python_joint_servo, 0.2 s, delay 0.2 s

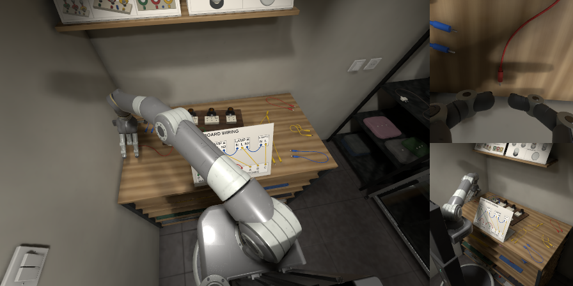R joints -32 76 20 37 -33 74 -162, 661 517 87, -1 17 -98, -100 -4 0, 18, tips 0 -22 158, 30 125 157, 0 19 160, -30 124 157. Torso joints 838. Base. Head -9 55. Camera 12 146 877, 56 -9 -82, -16 -99 0
arm.servo_j([-0.553, 1.320, 0.342, 0.648, -0.568, 1.295, -2.833])
arm.gripper.move(0.018)
arm.move_thumb(0.000, -0.022, 0.158)
arm.move_index(0.030, 0.125, 0.157)
arm.move_middle(0.000, 0.019, 0.160)
arm.move_ring(-0.030, 0.124, 0.157)
torso.move(0.838)
base.move(0.000, 0.000, 0.000)
head.move(-0.163, 0.961)

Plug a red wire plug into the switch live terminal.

arm.servo_j([-0.554, 1.362, 0.353, 0.620, -0.560, 1.268, -2.851])
